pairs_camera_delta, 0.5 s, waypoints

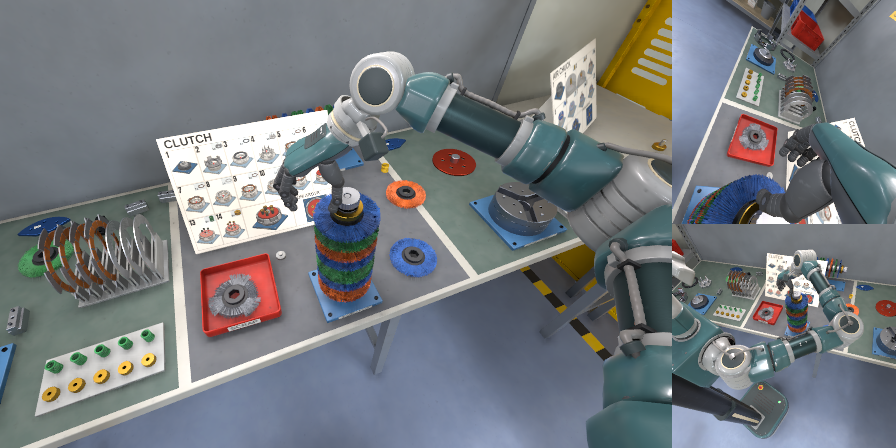R -39 -38 540, 3 66 75, -100 2 2, 52, tips 27 14 124, 21 81 125, 4 82 125, -12 81 122, -28 84 109. Base. Head -3 49. Camera 689, 0 -66 -75

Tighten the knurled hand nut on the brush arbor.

position x=+22 y=-24 z=+23 rotation rx=+0.1 ry=-0.5 rz=+0.1 grip=-1 thumb thumb_x=-15 thumb_y=+0 thumb_z=+0 middle middle_x=+0 middle_y=+0 middle_z=+1 ring ring_x=+0 ring_y=+0 ring_z=+0 little little_x=+0 little_y=+0 little_z=+0 | base forward=+0 left=+0 turn_left=+0.0
